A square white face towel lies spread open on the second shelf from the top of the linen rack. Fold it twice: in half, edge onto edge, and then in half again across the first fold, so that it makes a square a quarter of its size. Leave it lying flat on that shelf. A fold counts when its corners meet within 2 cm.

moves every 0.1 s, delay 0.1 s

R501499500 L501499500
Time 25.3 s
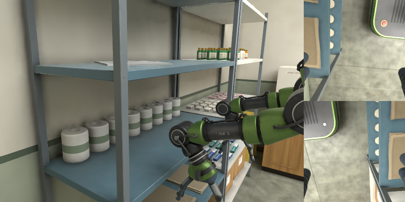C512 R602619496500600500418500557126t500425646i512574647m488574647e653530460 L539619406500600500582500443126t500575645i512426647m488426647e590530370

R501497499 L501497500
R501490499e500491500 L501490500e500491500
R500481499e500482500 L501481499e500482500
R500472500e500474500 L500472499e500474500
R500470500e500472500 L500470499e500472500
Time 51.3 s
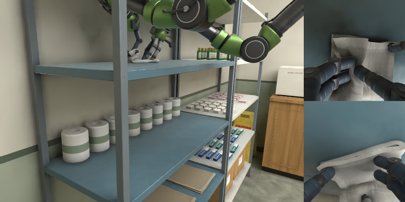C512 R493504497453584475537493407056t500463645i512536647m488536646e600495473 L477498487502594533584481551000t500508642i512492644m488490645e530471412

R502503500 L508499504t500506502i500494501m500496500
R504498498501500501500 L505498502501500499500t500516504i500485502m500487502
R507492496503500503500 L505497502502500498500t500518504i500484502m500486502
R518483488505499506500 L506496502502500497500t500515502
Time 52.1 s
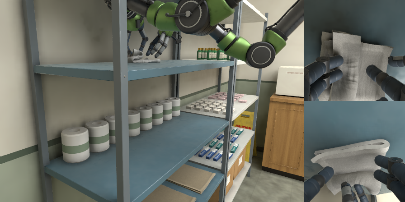C512 R500497492446581480537502407059t500461646i512538647m488536646e607501469 L481496490503594533584479551033t500526645i512476646m488476647e532473413

R553471465511498514500 L514499505503500496500
R551474466511498514500 L519501506503500496500
R547477469510498513500 L523502507502500496500
R539483474508499510500 L526503506
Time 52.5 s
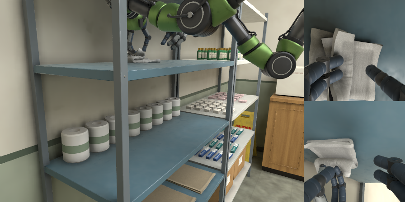C512 R517488480433574489537520409056t500463646i512536646m488536646e622510461 L485495491507593536583474550032t500525645i512476646m488476647e533474413

R529488481506499508500 L527502505
R517494489 L528503503
R508497494 L529502501
R503499498 L529503498
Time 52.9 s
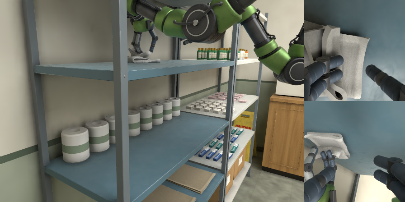C512 R527483473426567494535530412056t500463646i512536646m488536646e633515457 L494496493510592537582472550032t500525645i512476646m488476647e538480413

L527502496
L525502494
L522501494
L515500495
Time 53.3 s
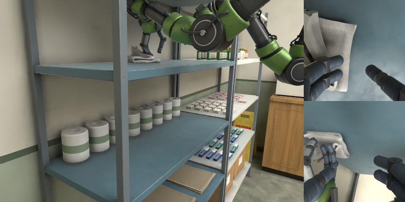C512 R528483473426567493536531412056t500463646i512536646m488536646e634515457 L502497492510592537582471550032t500525645i512476646m488476647e543486411

hold
hold
hold
hold
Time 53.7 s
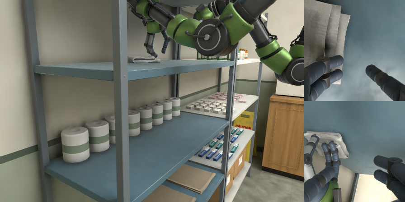C512 R528483473426567493536531412056t500463646i512536646m488536646e634515457 L506497491510592537582471550032t500525645i512476646m488476647e545488410

hold
L502499499
R501499498
hold
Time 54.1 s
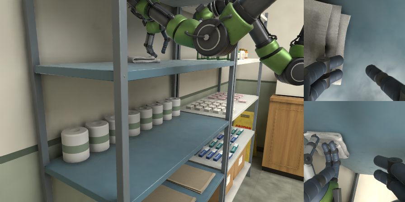C512 R528483473426567493536531412056t500463646i512536646m488536646e634515457 L506498491510592537582471550032t500525645i512476646m488476647e545488410

hold
hold
hold
R499502503499498499500 L500492499t500498500i500501500m500502500
R497505509497495497500 L498486498t500490497i500507498m500508498
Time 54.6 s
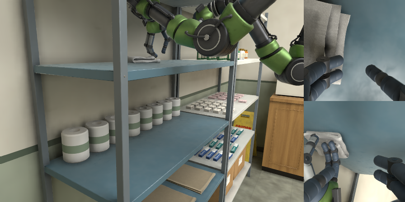C512 R528483473426567493536531412056t500463646i512536646m488536646e633515457 L506498491510592537582471550032t500525645i512476646m488476647e545488410

R493509518493492495500 L494485497t500497499i500502499m500502499
R491513526490489493500 L489490496498499500500t500490497i500508498m500508498
R489515531488486491500 L482495496495497500500t500502501i500500501m500499501
R488517533487485490500 L477497497493495501500t500498500i500502500m500502500
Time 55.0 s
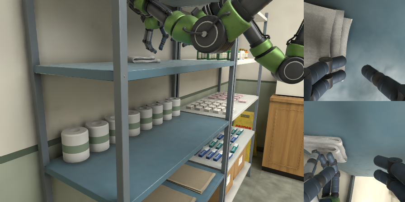C512 R525486478431570481545521413056t500463646i512536646m488536646e631514461 L503494490510593536582472550019t500517643i512481645m488482645e543486411

R486519532487485490500 L473498497490493502500t500504502i500498501m500497501
R484521529487485491500 L472499497488492503500i500499501
R480523524488486491500 L472501496486491504500
R478524519489487492500 L473504495484490504500
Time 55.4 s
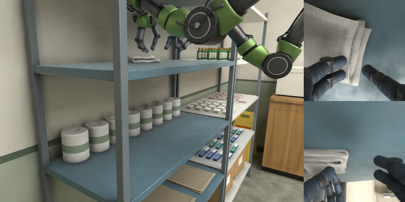C512 R520493488445573460561503421056t500463646i512536646m488536646e624510470 L494494489506596526578479559023t500520645i512480646m488480646e539480413

R478524513491490493500 L478507496484491505500
R481522508493492495500 L483509497486492505500
R485518504 L491510498489494505500
R488515500 L496509498491496505500
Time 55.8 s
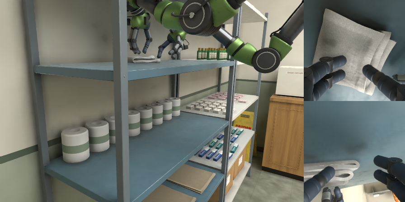C512 R513501493456572446570490429056t500463646i512536646m488536646e617505477 L486496488499600509572494569024t500521645i512480647m488480646e536473417

R491511497 L500507499494498506500
R494508495 L501506499496500506500
R496504496 L502504499
hold
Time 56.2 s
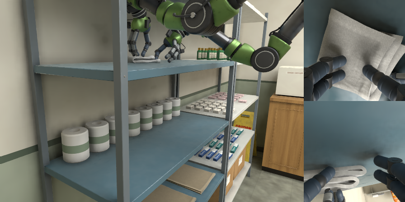C512 R510505492457572445571489430056t500463645i512536646m488536646e615504477 L485499488493600502571504571024t500521645i512480647m488480646e537473419

hold
hold
hold
hold
Ri500499500
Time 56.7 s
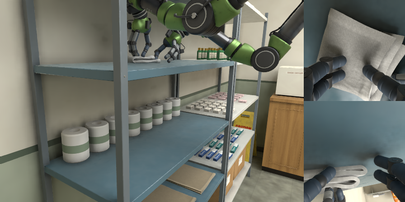C512 R509505492456572446570490430055t500464645i512537646m488536646e615504477 L485500488492600502571504570024t500521645i512480647m488480646e538473419

Rt500498500 L500499498
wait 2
Rt500498501
Ri500499501 L501500499
L501501499
hold
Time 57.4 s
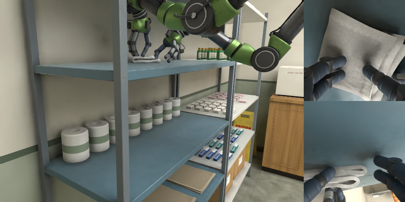C512 R509505492456572446570490430055t500464645i512536647m488536646e615504477 L485500488492600502571504570024t500521645i512480647m488480646e538473419

Rt500497501 L500501499
L500501499
L501501499
Rt500497500i500500499 L504501500
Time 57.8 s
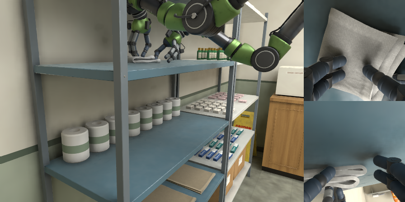C512 R509505492456572446571490430055t500463646i512536647m488536646e615504477 L485500488492600502571504570024t500521645i512480647m488480646e538473419

L506501500
L507501500
L508501500
L508501501
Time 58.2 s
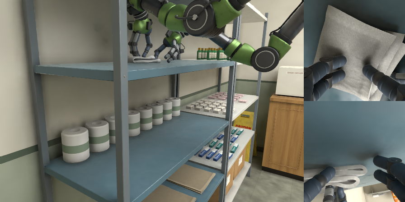C512 R509505492456572446571490430055t500463646i512536646m488536646e615504477 L487501488492600502571504570024t500521645i512480647m488480646e538474419

L508501501
L507501501
L507501501
Rt500497500 L507501501
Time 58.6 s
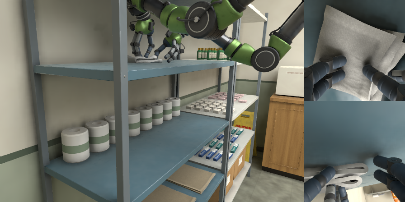C512 R509505492456572446571490430055t500463646i512536646m488536646e615504477 L489501488492600502571504570024t500521645i512480647m488480646e540476419

L507500500t500501500
hold
hold
L501500499
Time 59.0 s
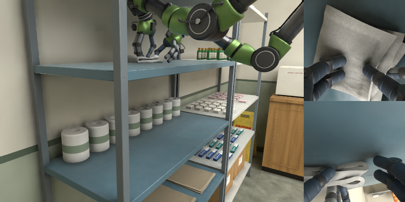C512 R509505492456572446571490430056t500463645i512536646m488536646e615504477 L491501489492600502571504570024t500521645i512480647m488480646e541477419

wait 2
R507499503 L500496499
R514496507 L501492500t500506501i500495500m500495500
R524493513 L505490502500501500500t500512500i500491500m500491500
R531491516t500499500 L510490504500502500500t500509500
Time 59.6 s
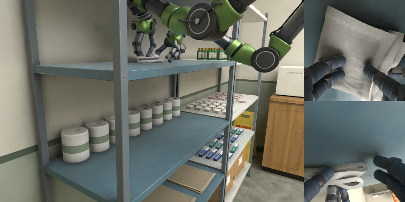C512 R511504493457572446570489430058t500461646i512536646m488536646e616505477 L490500489492600502571504570029t500524646i512478647m488478646e541477419

R533492517t500502500 L515492506500504499500
R531495515 L517495508501505499500t500501500
R524498512 L516498508501505499500t500499500
R517500508 L513499506501505499500
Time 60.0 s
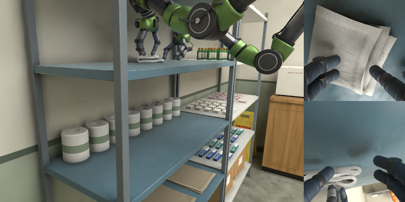C512 R521502499456572446570489430057t500462646i512536646m488536646e621507479 L495498491493600503574504567043t500531645i512471647m488471646e542476421

R509500505 L508500503
hold
R502499500 L502500499
hold
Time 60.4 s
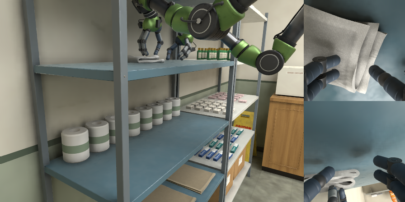C512 R524502501457572445570489430056t500462646i512536646m488536646e623507479 L497498493494600503576503565042t500530645i512471647m488471646e543476422

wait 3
L501499499
L501499499
hold
L502499499
hold
hold
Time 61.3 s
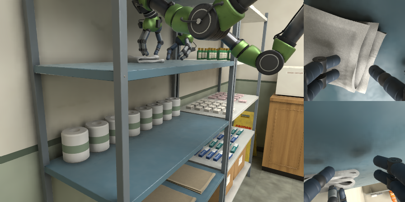C512 R525502501457572445570489430056t500462646i512536646m488536646e623507479 L497498493494600503576503565042t500530645i512471647m488471646e543476422

L503504499497500502500
L505508499495500504500
L506511499494500505500
L506510499495500505500
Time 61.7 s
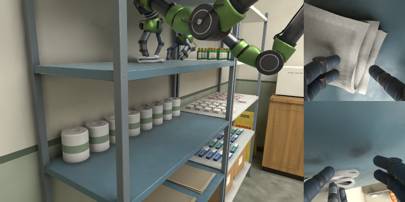C512 R525502501457572445570489430056t500462646i512536646m488536646e623507479 L498500493491600500576507565042t500530645i512471647m488471646e544477422

L505507499
L503504499498500503500t500497500i500503500m500503500
L501502498498500502500t500496499i500504499
L500501497t500497500i500503500
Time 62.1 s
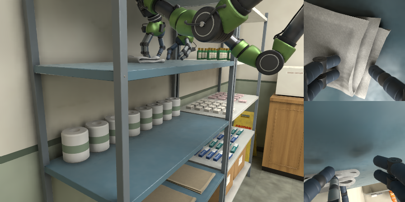C512 R525502501457572445570489430056t500462646i512536646m488536646e623507479 L499502493487599496576512564040t500529645i512472647m488472646e546478423

L499500497499500501500m500501500
L498499496t500489497i500508498m500508498
L497498496501500499500t500480493i500515496m500515496
L497497495504500496500t500476490i500519494m500519494
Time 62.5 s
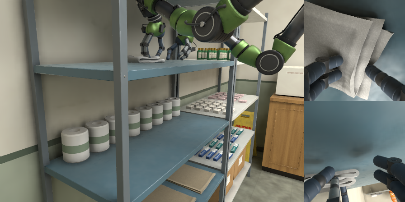C512 R525502501457572445570489430056t500462646i512536646m488536646e623507479 L498502492486599495576514564028t500522644i512477646m488477645e546478423

L497497495507500492500t500482492i500516495m500516495
L496496494510500489500t500489496i500512496m500512497
L495497493512501486500t500490497i500511497
L495497493513501484500m500510497
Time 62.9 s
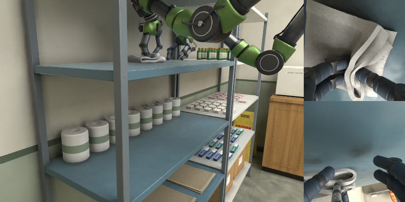C512 R525502501457572445570489430056t500462646i512536646m488536646e623507479 L497502491495600503576502565003t500509640i512489643m488488643e544478421

L496497494513501485500t500488495i500511496m500511496
L497497496511501487500t500487495i500512496
Lt500487494m500511496
L501498498504500496500m500512496
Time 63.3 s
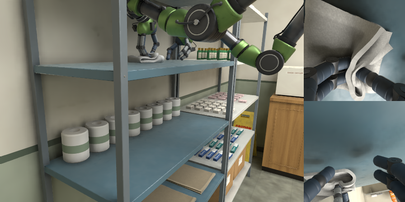C512 R525502500457572445570489430056t500462646i512536646m488536646e623507479 L496501490511598516576481562003t500509641i512489644m488489643e539478416

Lt500486493i500513495
L501499499
Lt500485493m500512495
Lm500513495
L501499499
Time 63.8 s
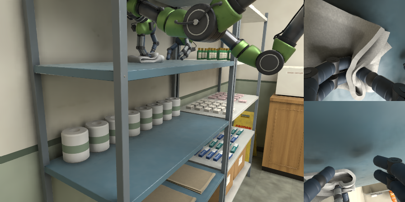C512 R525502501457572445570489430056t500462646i512536646m488536646e623507479 L496501490513597518575478562002t500509642i512490644m488489644e538478415

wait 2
L503499501498501502500t500487494i500512496m500511496
L505500502495501505500t500496499i500503499m500503499
L507500504493500508500t500509503i500493502m500493502
L507501504492500510500t500511503i500491501m500492502
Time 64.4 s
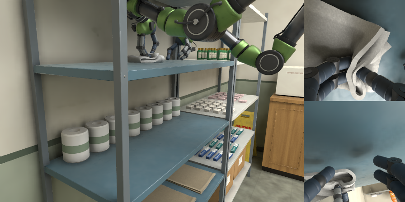C512 R525502500457572445570489430056t500462646i512536646m488536646e623507479 L496501490512598516576481562003t500509642i512490645m488489645e538478416

L507501504491499510500t500517503i500486501m500486502
L506501503492499510500t500509502i500493501m500492501
L505501503493499508500t500509501i500491501m500488501
L504501502t500504500m500490500
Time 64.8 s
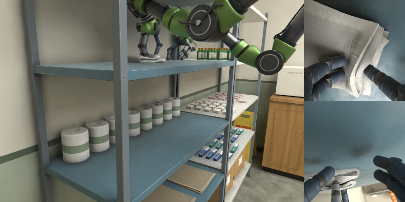C512 R525502501457572445570489430056t500462646i512536646m488536646e623507479 L498501491501600507577495564029t500524646i512479646m488478647e542478419

L503500501498500503500m500491500
hold
hold
Lm500499500
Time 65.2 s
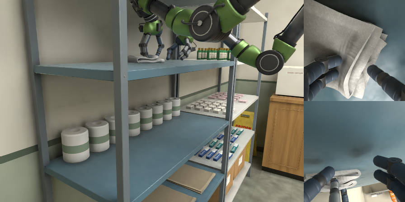C512 R525502501457572445570489430056t500462646i512536646m488536646e623507479 L499502492496600503577501564039t500528646i512474647m488469647e543478421

Lm500501500
hold
L501498498502500497500t500501500i500498499
L500497497507500492500m500501500
L498496496509501489500t500498500i500502500m500504500
L497496495510501489500m500505500
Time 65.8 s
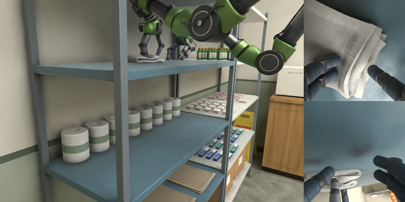C512 R525502501457572445570489430056t500462646i512536646m488536646e623507479 L499501492498600505577498564040t500528646i512472646m488470646e543478420

L496497495508501490500t500495500i500504501
L497498495507500491500i500504500m500505500
L497498495507500491500t500495500i500505500m500505500
R501499499 L497498495508501491500t500496500i500505500m500505500
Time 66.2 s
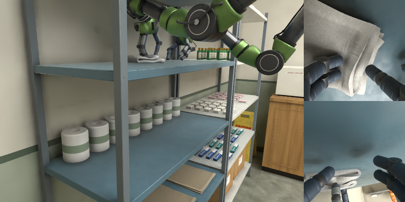C512 R525502500457572445570489430056t500462646i512536646m488536646e623507479 L497501491510598515576483562032t500524646i512476647m488474646e539477417

L497498495508501491500t500495500i500505500m500505500
L496498495507501493500t500496500i500505500m500505500
L497499495505500494500t500495500i500505500m500505500
L497499495504500496500t500496500i500505500m500505500
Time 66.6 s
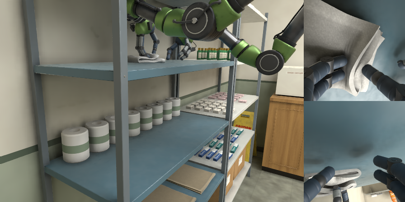C512 R525502500457572445570489430056t500462646i512536646m488536646e623507479 L496500490520595523574470560021t500519646i512482647m488480646e537477414

L498499496503500497500t500495500i500505500m500505500
Lt500495500i500505500m500505500
L500499498501500499500m500505500
Lt500495498i500504499m500503499
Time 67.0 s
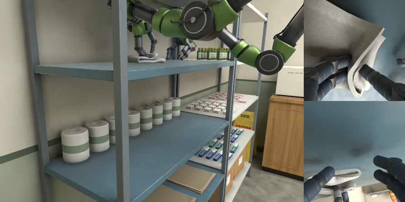C512 R524502500457572445570489430056t500462646i512536646m488536646e623507479 L495500489524593526573465559011t500514646i512487647m488486646e535477413

Lt500487494i500510496m500509496
Lt500484493i500513495m500511496
Lt500480490i500517493m500515494
Lt500480489i500517492m500516493
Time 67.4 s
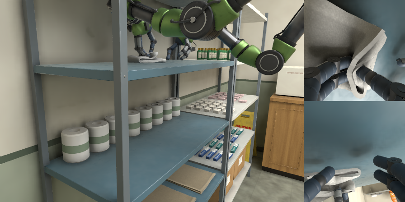C512 R524502500457572445570489430056t500462646i512536646m488536646e623507479 L495500489524593527573464558002t500509644i512490646m488490645e535477413

Lt500480489i500517492
Li500517492
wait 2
R496497498500503499500t500498500i500503500m500503500 L501496499
R491494496501508499500 L501493499
R481490494501514499500 L501489499
R474489492502519499500m500501500 L501486498
